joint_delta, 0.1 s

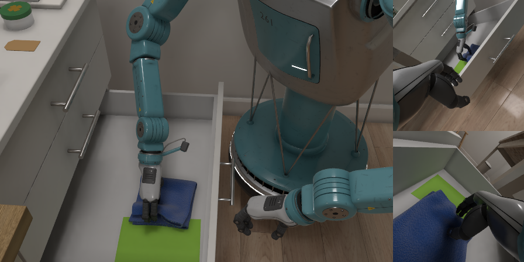R joints 63 22 -87 68 17 -23 39, 559 -61 322, 2 2 -100, 75 66 3, 44, tips 15 17 124, 21 76 125, 4 76 125. L joints 68 70 -81 116 67 -30 -14, 478 234 495, 0 0 -100, -49 87 0, 41, tips 15 -19 124, 21 -74 125, 4 -75 125. Torso joints 21. Camera 861 479 1227, -45 -54 -71, -76 65 -1

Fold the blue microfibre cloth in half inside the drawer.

R503496499497504499499499t500501500i500500500m499499500 L500500500500500500500501t500500500i500500500m500500500
